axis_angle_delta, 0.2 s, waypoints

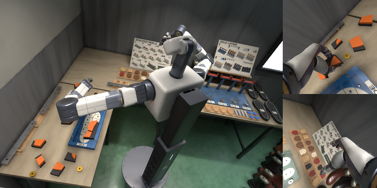R 539 -317 377, 0 0 -100, 100 0 0, 96, tips 15 -12 123, 21 106 124, 4 106 125, -13 107 122, -28 104 102. L 446 473 96, -4 -2 -100, -71 -70 4, 36, tips 15 -21 124, 23 -72 126, 7 -72 125, -10 -43 56, -22 -42 51. Camera -471 631 1066, 57 -46 -68, -50 -85 16

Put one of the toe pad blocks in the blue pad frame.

right position: -0.1 0.0 0.0
left position: -1.3 -2.1 0.1; rotation: 0.00 0.00 -1.00 17.9; gripper: 2.2; thumb: 0.1 -1.7 -0.3; index: -0.1 0.8 -0.2; middle: 0.0 0.8 -0.2; ring: 0.0 0.0 0.0; little: 0.0 0.0 0.0
